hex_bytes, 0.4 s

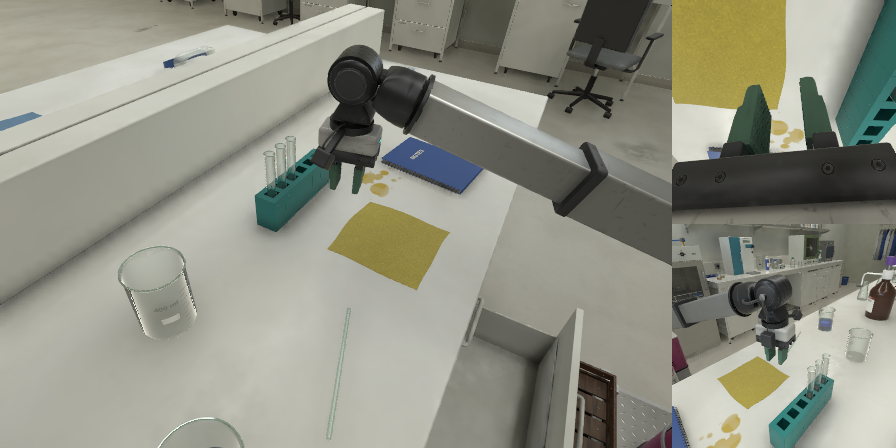R 39 393 590, -1 100 0, -97 0 26, 28. Camera 512, 3 64 77, 100 -5 0

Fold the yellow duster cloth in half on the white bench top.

6CE75E958818804AB5B32
